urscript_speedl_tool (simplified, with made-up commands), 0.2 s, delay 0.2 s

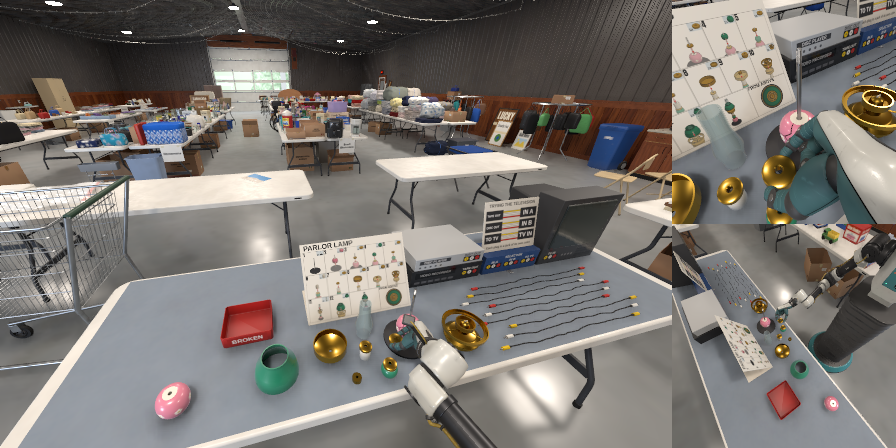R 182 652 503, -52 77 38, 59 0 80, 24, tips 15 19 124, 14 71 125, 6 45 62, -10 44 55, -22 42 51. Base. Camera 1530, 0 47 88, 100 0 0

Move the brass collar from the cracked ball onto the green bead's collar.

speedl(in_tool([-0.071, -0.009, 0.089, 0.00, 0.00, 0.00]), a=5)
rq_move(231)
set_thumb([0.000, 0.000, 0.000])
set_index([0.000, 0.000, 0.000])
set_middle([0.000, 0.000, 0.000])
set_ring([0.000, 0.000, 0.000])
set_little([0.000, 0.000, 0.000])
set_base([0.000, 0.000, 0.00])
